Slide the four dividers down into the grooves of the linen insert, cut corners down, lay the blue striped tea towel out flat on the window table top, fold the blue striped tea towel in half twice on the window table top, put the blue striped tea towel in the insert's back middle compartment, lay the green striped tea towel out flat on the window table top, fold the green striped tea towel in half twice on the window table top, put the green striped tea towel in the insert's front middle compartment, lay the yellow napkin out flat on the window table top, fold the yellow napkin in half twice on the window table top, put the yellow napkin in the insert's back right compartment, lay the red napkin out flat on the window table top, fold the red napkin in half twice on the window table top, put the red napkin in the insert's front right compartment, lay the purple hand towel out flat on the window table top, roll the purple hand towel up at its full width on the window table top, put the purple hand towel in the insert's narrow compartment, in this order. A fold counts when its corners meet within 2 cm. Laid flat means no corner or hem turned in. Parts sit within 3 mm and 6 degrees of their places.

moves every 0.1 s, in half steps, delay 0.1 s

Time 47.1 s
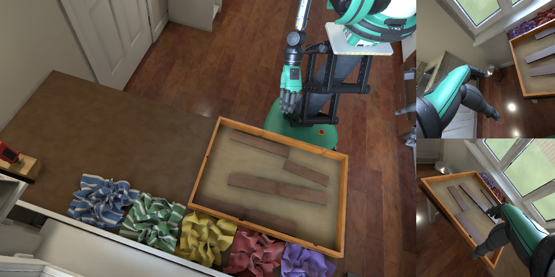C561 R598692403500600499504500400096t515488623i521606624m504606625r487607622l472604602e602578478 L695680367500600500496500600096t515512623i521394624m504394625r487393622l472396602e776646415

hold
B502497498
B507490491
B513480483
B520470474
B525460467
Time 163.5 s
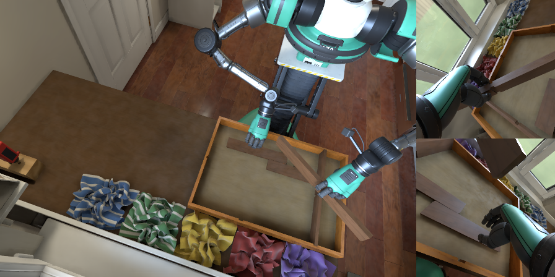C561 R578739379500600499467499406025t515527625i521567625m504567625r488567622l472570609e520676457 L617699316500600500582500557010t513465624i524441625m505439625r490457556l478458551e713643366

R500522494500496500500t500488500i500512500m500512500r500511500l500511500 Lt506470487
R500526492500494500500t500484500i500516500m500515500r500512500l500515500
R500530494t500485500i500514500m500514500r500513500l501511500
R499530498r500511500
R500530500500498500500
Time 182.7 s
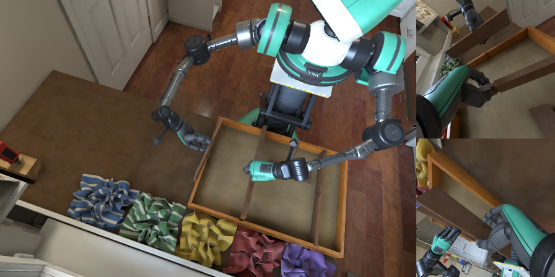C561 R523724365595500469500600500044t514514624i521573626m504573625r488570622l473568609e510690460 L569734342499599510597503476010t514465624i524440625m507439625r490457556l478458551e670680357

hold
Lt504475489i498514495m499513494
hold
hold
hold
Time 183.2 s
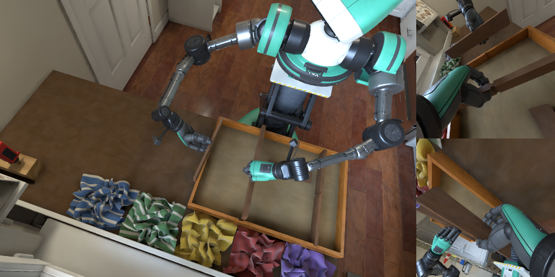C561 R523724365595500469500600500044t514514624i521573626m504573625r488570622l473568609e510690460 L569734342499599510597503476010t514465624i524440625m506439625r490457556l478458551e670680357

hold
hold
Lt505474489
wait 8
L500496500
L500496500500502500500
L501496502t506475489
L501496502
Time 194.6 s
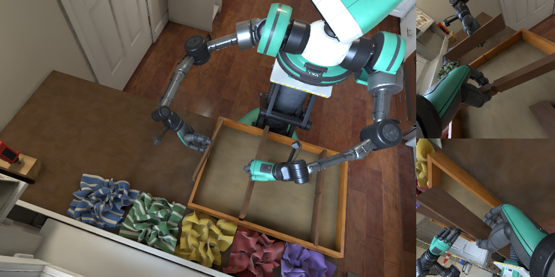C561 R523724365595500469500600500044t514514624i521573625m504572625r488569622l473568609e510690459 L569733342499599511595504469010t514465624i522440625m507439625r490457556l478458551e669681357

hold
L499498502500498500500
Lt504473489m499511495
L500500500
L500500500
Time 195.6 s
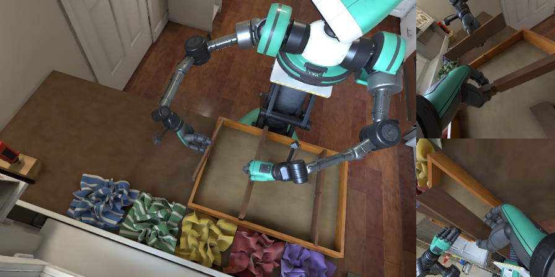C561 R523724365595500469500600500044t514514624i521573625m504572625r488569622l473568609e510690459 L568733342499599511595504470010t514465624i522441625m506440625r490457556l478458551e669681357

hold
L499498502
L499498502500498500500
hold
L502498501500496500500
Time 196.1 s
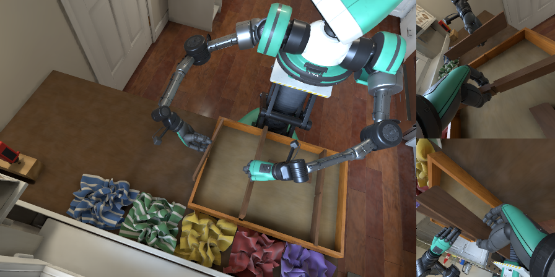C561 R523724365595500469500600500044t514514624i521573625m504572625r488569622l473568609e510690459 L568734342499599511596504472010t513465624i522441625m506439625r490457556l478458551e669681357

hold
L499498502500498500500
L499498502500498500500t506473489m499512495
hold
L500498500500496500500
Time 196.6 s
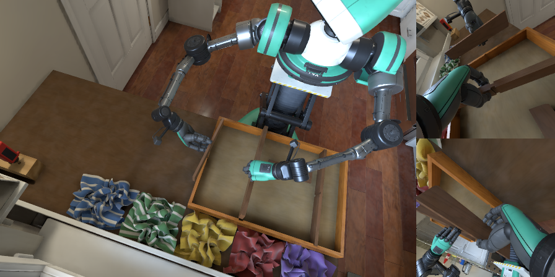C561 R523724365595500469500600500044t514514624i521573625m504572625r488569622l473568609e510690459 L568734342499599511597504474010t513465624i522441625m506439625r490457556l478458551e670681357

hold
L499498502
L499498502500498500500
L501498502500496500500
L502498501
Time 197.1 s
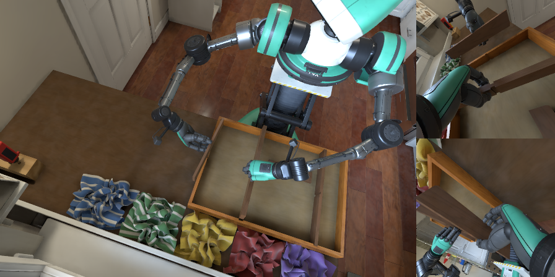C561 R523724365595500469500600500044t514514624i521573625m504572625r488569622l473568609e510690459 L568734342499599511597504476010t513465624i522441625m506439625r490457556l478458551e670681357

L502498501500496500500
hold
hold
L500498500500498500500
L500498500500496500500t507474489i499514495
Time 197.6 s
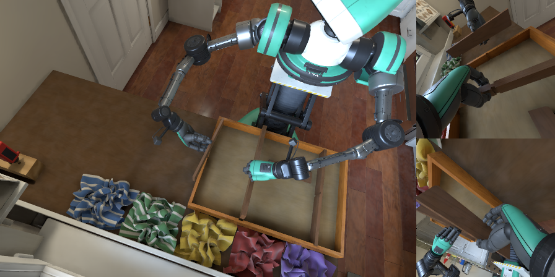C561 R523724365595500469500600500044t514514624i521573625m504572625r488569622l473568609e510690459 L568734343499599511598504479010t513465624i522441625m506439625r490457556l478458551e671681357

hold
L500496500500498500500
L500498500500498500500
Lt507475490i497513495
L499500502500498500500
Lt507476490i497512495
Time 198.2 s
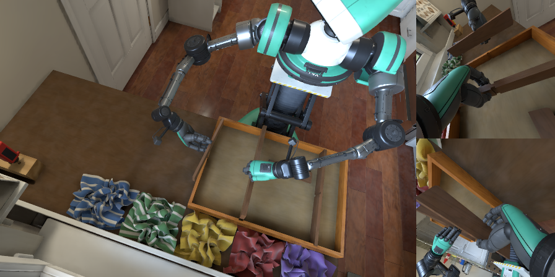C561 R523724365595500469500600500044t514514624i521573625m504572625r488569622l473568609e510690459 L568734342498599511598504481010t513465624i524441625m506439625r490457556l478458551e671681357

Rt503534492m500490497r499497499 Li498512495
Lt508476490
Lt508475490
hold
hold
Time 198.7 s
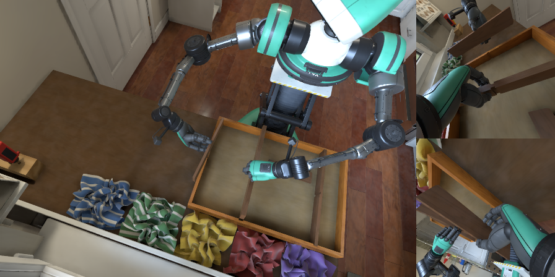C561 R523724365595500469500600500044t515514624i521573625m504572625r487569622l473568609e510690459 L568734342498599510598503481010t513465624i524441625m506439625r490457556l478458551e671681357

hold
L500500500
L500502500500502500500
Rt501534492 L502502501
L502502501500502500500
L502502501
L500502500500502500500
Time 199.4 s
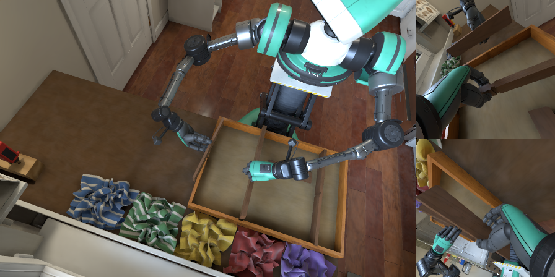C561 R523724365595500469500600500044t515514624i521573625m504572625r487569622l473568609e510690459 L568735342499599510598503479010t514465624i524441625m506439625r490457556l478458551e671681357

L500500500500502500500
L500500500500502500500
L502500501500502500500
L502500501500504500500
L502500501
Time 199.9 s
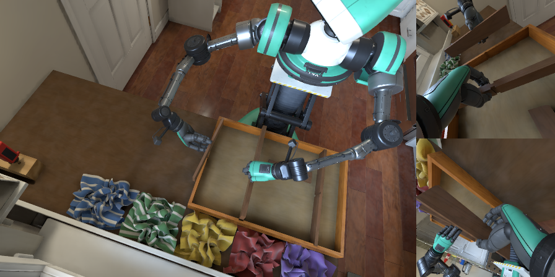C561 R523724365595500469500600500044t515514624i521573625m504572625r487569622l473568609e510690459 L569736342499599510597503476010t514465624i524441625m506439625r490457556l478458551e670682357

L500500500502502501500
L500502500500502500500
L502500501499502502500
L502500501
Rt500534492 L502498501500500500500
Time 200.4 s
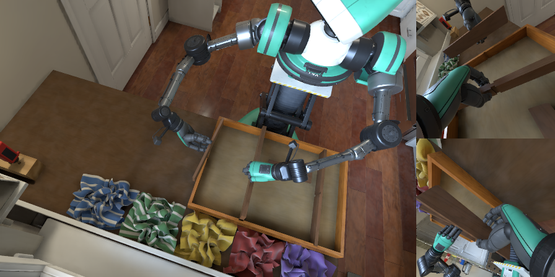C561 R523724365595500469500600500044t515514624i521573625m504572625r487569622l473568609e510690459 L569736342499599511597504475010t515465624i524441625m506439625r490457556l478458551e670683357

L500498500
hold
hold
L500500500
L500502500502500501500
L499504502
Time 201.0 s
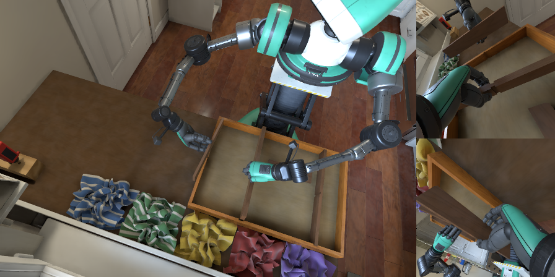C561 R523724365595500469500600500044t513514624i521573625m504572625r487569622l473568609e510690459 L569737342499599511597504475010t515465624i524441625m506439625r490457556l478458551e670683357

L499504502502500501500
L500504500502500499500
L501502498
L500502500502500501500
L500504500502500501500
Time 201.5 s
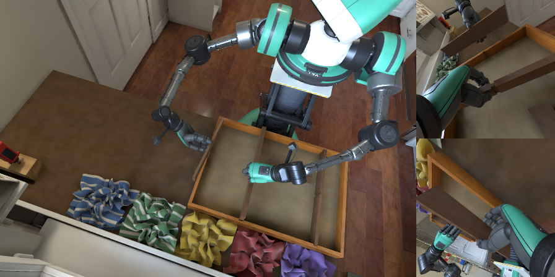C561 R523724365595500469500600500044t513514624i521573625m504572625r487569622l473568609e510690459 L569738342500599513597504474010t515465624i524441625m506439625r490457556l478458551e669683358

L500504500
L500504500502500501500e497498497
L501504498
L501504498502498499500
L500502500504498499500
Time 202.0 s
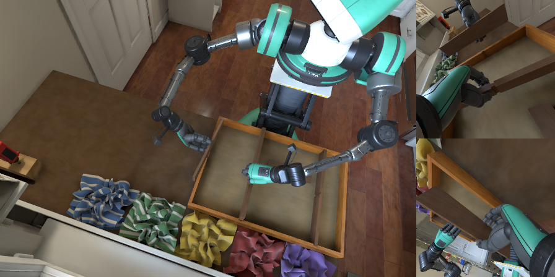C561 R523724365595500469500600500044t513514624i521573625m504572625r487569622l473568609e510690460 L569740342499599514596504474010t515465624i524441625m506439625r490457556l478458551e668684358

L500504500
L500506500
L500506500502500501500
hold
hold
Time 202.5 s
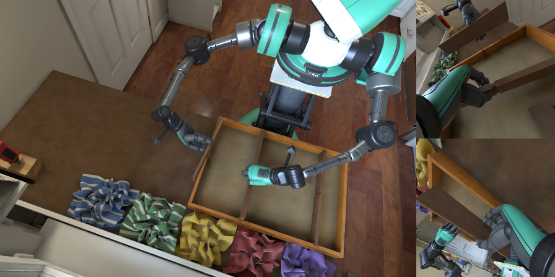C561 R523724365595500469500600500044t513514624i521573625m504572625r487569622l473568609e510690460 L569741342499599516597505475010t515466624i524441625m506440625r490457556l478458551e667685358

Rt502533492m501490498r501496499
hold
hold
L500502500
L502506501
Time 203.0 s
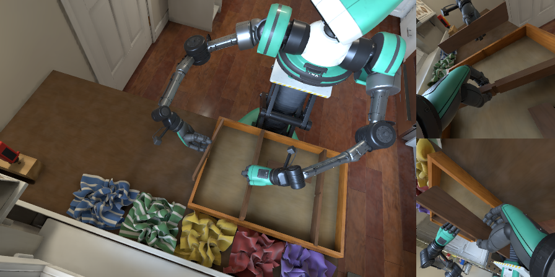C561 R523724365595500469500600500044t514514624i521573625m504573625r488569622l473568609e510690460 L569742342499599517597505475010t515466624i524441625m506440625r490457556l478458551e667685358

L502508501
Rt503532493i500481495m500490497 L502510501
L502514501
R500500500 L501516502
L500498500t507474489i497514494m500512494
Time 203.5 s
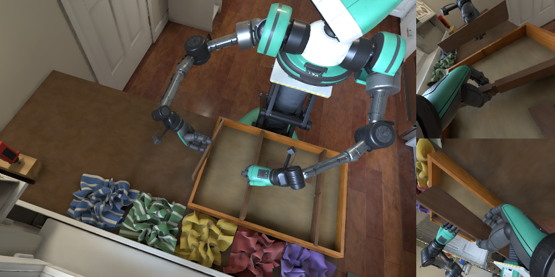C561 R523724366595500469500600500044t514514624i522573625m504573625r488569622l473568609e510690460 L569742342499599516597506475010t515465624i524441625m506440625r490457556l478458551e667686359

hold
hold
hold
hold
hold
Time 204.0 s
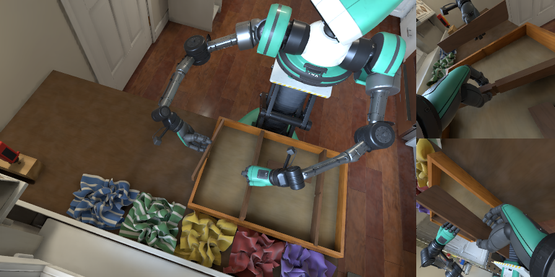C561 R523724365595500469500600500044t514514624i522572625m504573625r488569622l473568609e510690460 L569742342499599517597505475010t516466624i522441625m507440625r490457556l478458551e667686359

L501498502t506473489m498513494
Lt506473488
Li499514495
L501496502
hold
L503496503
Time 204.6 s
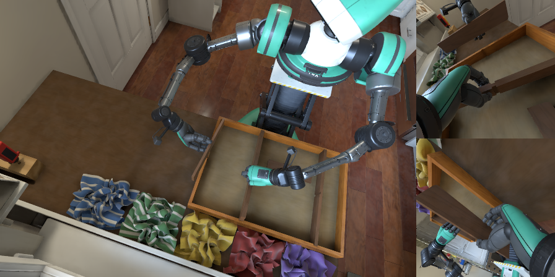C561 R523724365595500469500600500044t514514624i522572625m504573625r488569622l473568609e510690460 L569742342499599517597505475010t515465624i524441625m506440625r490457556l478458551e667686359

Lt505474489
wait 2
L501500502
L499502502
L499504502t505475490i497513495m500512494
L500506500
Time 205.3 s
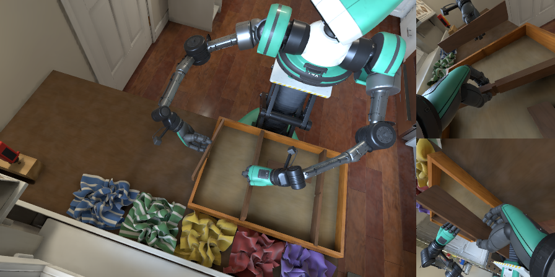C561 R523724365595500469500600500044t514514624i522572625m504573625r488569622l473568609e510690460 L569742342499599517597505475010t515466624i524441625m506440625r490457556l478458551e668686359

L500508500
L502510501
L501512502
L500498500
hold
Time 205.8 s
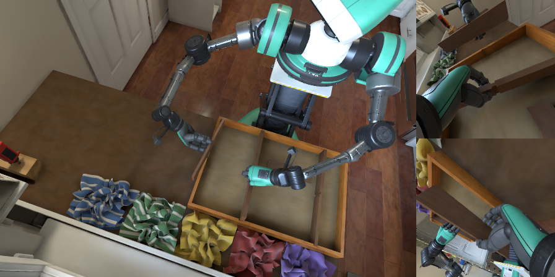C561 R523724366595500469500600500044t514514624i522572625m504573625r488569622l473568609e510690460 L569742342499599517597505475010t515466624i523441625m506440625r490457556l478458551e667686359

Rt504532493i499482495
Lt504474489
hold
hold
hold
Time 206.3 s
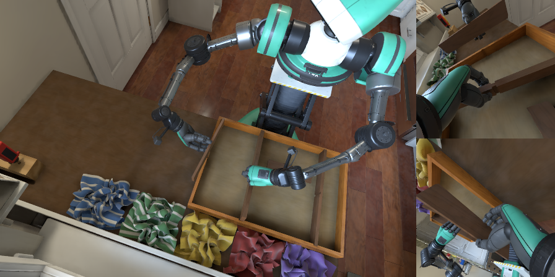C561 R523724365595500469500600500044t516514625i522573625m504572625r488568622l473568609e510690460 L569742342499599517597505475010t515466624i523441625m506440625r490457556l478458551e667686359

Rt501533493i499481495 L500498500502500499500
hold
L500496500502500499500
Rt501532493 L500494500
L500492500504500499500
L501490498
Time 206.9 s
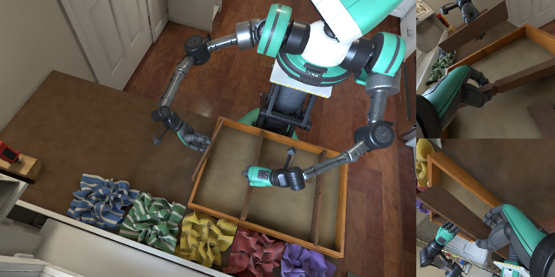C561 R523724365595500469500600500044t516514625i521573625m504572625r488568622l473568609e510690460 L569742342500598518597504474010t515466624i523441625m506440625r490457556l478458551e666686359

L501490498504500499500
Rt500531493 L499490498
L498492499504500499500
L500492500
L500492500502500499500
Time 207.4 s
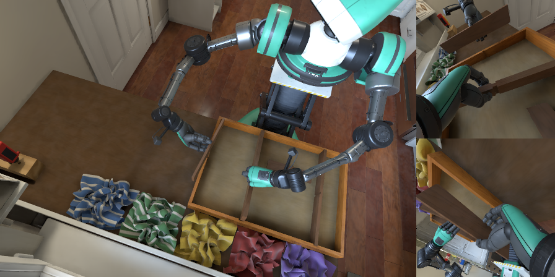C561 R523724365595500469500600500044t515514625i521573625m504572625r488569622l473568609e510690460 L569740341501598522597505475010t515466624i523441625m506440625r490457556l478458551e665685359

L502492501502500499500
L500494500504500499500
L500494500
hold
hold
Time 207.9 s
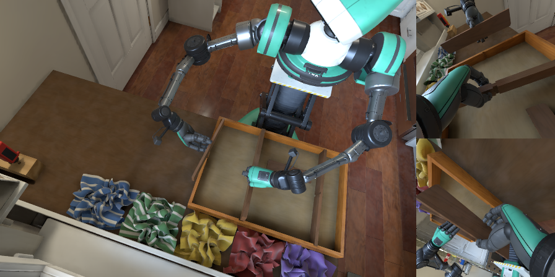C561 R523724365595500469500600500044t515514625i521573625m504572625r488569622l473568609e510690460 L569739341502597524597505474010t515466624i523441625m506440625r490457556l478458551e664685359

hold
hold
Lt504470487i498515494m499514494
Lt504469486
hold
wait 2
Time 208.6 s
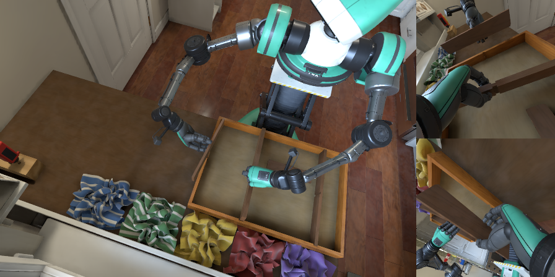C561 R523724365595500469500600500044t515514625i521573625m504572625r488569622l473568609e510690460 L569739341502597524597505474010t515465624i523441625m506440625r490457556l478458551e664685359

L500498500502500499500
hold
L500496500502500499500
L500496500502500499500
L500496500504500499500
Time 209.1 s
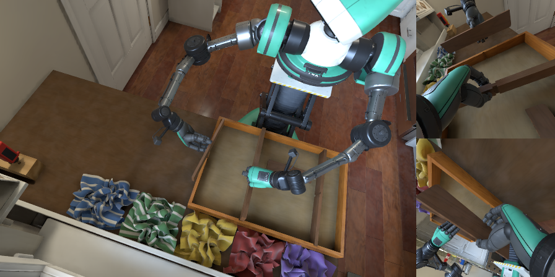C561 R523724365595500469500600500044t515514625i521573625m504572625r488569622l473568609e510690460 L569739341503597526597504475010t515465624i523441625m506440625r490457556l478458551e663685359

L500496500
L502496501504500499500
L500496500504500499500
Rt499531493i499482495r500497499 L500496500504500499500
L500496500504500499500
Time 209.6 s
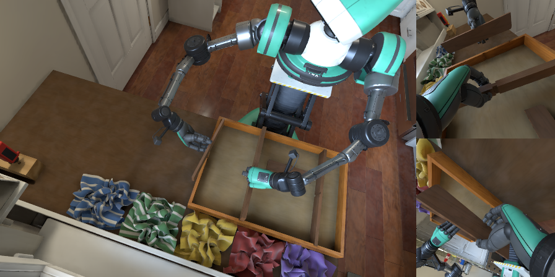C561 R523724365595500469500600500044t515514625i521573625m504572625r488569622l473568609e510690460 L569738341503596529597504475010t515465624i523441625m506440625r490457556l478458551e661685360

hold
L500496500502500501500
L500496500502500501500
hold
Rt502531493 L499498502502500499500
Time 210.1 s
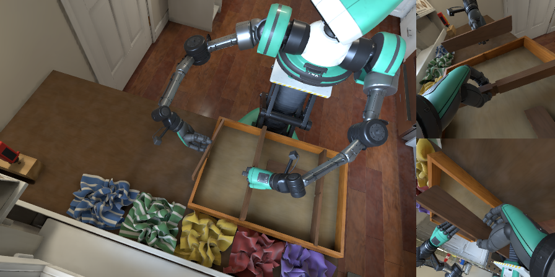C561 R523724365595500469500600500044t513514625i521573625m504573625r488569622l473568609e510690460 L569738341503595531597505475010t515465624i523441625m506440625r490457556l478458551e660685360

hold
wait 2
L502498501
L502500501
L504502501
L502502501
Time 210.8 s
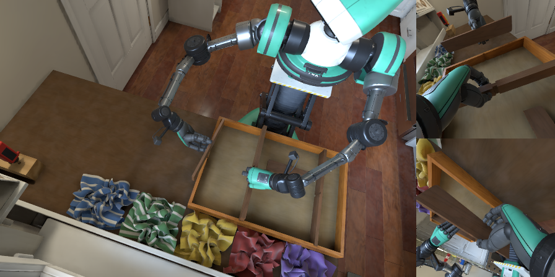C561 R523724365595500469500600500044t514514625i521573625m504573625r488569622l473568609e510690460 L569738341504595532597505475010t515465624i523441625m506440625r490457556l478458551e660685361

L502502501
L499504502
L499504502
L499502502
L500502500
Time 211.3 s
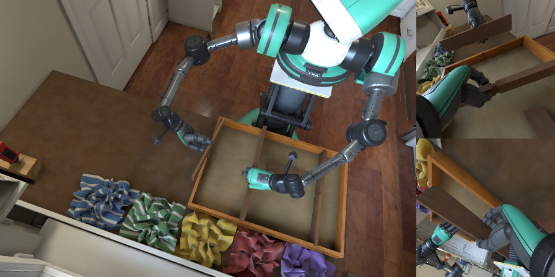C561 R523724365595500469500600500044t514514625i521573625m504573625r488569622l473568609e510690460 L569739342504595532597505475010t515465624i523441625m506440625r490457556l478458551e660685361

L500504500
L502506501
L502504501
L502504501
L499504502
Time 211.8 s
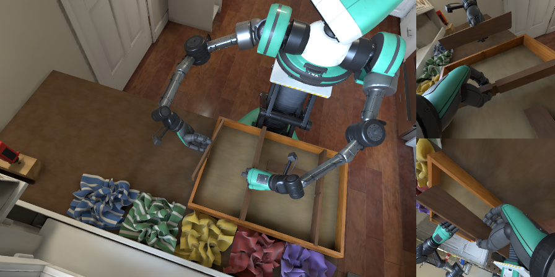C561 R523724365595500469500600500044t514514625i521573625m504573625r488569622l473568609e510690460 L569741342504595532597505475010t515465624i523441625m506440625r490457556l478458551e659686361

hold
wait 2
L502500501
Rt503531493 L502504501
L502506501
L499508502
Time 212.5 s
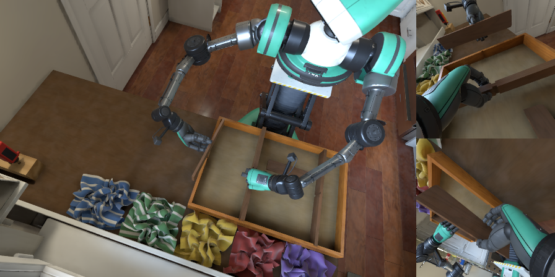C561 R523724365595500469500600500044t514514625i521573625m504573625r488569622l473568609e510690460 L569742342504595532597505475010t515465624i523441625m506440625r490457556l478458551e659686361

L499508502
L501508502
L501508502
L502508501
L501508502
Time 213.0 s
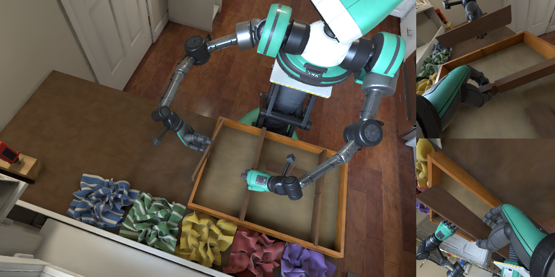C561 R523724365595500469500600500044t515514625i521573625m504572625r488569622l473568609e510690460 L569745341504595532597505475010t515465624i523441625m506440625r490457556l478458551e658688362

L501508502
L502510501
L502514501
L502516501500500500500
L500494500
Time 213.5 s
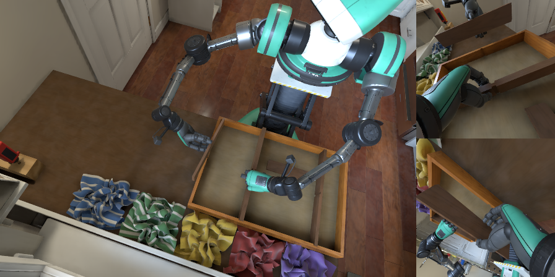C561 R523724365595500469500600500044t515514625i521573625m504572625r488569622l473568609e510690460 L569746341504595532597505475010t515465624i523441625m507440625r490457556l478458551e658688363

hold
hold
hold
Rt501532492r500497499
hold
